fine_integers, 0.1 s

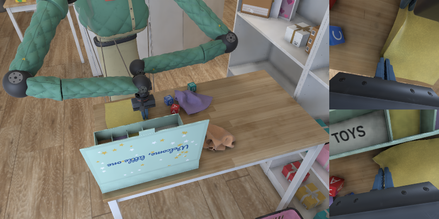R 577 -71 32, 0 0 -100, -16 -99 0, 4. L 449 -36 33, 0 0 -100, -16 -99 0, 3. Base. Camera 1492 -335 962, -67 28 -68, 42 91 -4
57665,-7094,3197,31301,-2453,-1,433,44882,-3595,3325,-31303,2447,-68,327,0,0,0

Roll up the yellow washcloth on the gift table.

57695,-7108,5159,31294,-2441,-7,0,44777,-3614,5505,-31314,2449,-8,0,1,-2,-2
